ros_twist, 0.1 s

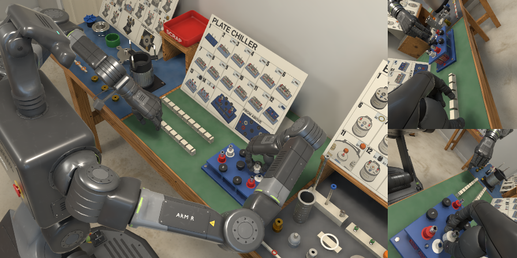R 494 -272 105, -1 1 -100, -37 93 1, 12, tips 14 33 125, 24 58 126, 6 61 125, -10 42 56, -22 41 51. L 351 69 89, 18 7 -98, -39 92 0, 23, tips 15 -20 125, 15 -74 126, 6 -43 74, -10 -40 66, -21 -39 60. Base. Camera -105 -747 1103, 41 53 -75, 79 -61 0

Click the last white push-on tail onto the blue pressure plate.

right_twist: {linear: {x: 0.016, y: -0.018, z: -0.027}, angular: {x: 0.02, y: -0.02, z: 0.04}}
right_gripper: {position: 0.000}
right_thumb: {thumb_x: 0.000, thumb_y: 0.000, thumb_z: 0.000}
right_index: {index_x: 0.000, index_y: 0.000, index_z: 0.000}
right_middle: {middle_x: 0.000, middle_y: 0.000, middle_z: 0.000}
right_ring: {ring_x: 0.000, ring_y: 0.000, ring_z: 0.000}
right_little: {little_x: 0.000, little_y: 0.000, little_z: 0.000}
left_twist: {linear: {x: 0.000, y: 0.000, z: 0.000}, angular: {x: 0.00, y: 0.00, z: 0.00}}
left_gripper: {position: 0.023}
left_thumb: {thumb_x: 0.000, thumb_y: 0.000, thumb_z: 0.000}
left_index: {index_x: 0.000, index_y: 0.000, index_z: 0.000}
left_middle: {middle_x: 0.000, middle_y: 0.000, middle_z: 0.000}
left_ring: {ring_x: 0.000, ring_y: 0.000, ring_z: 0.000}
left_little: {little_x: 0.000, little_y: 0.000, little_z: 0.000}
cmd_vel: {linear: {x: 0.000, y: 0.000}, angular: {z: 0.00}}
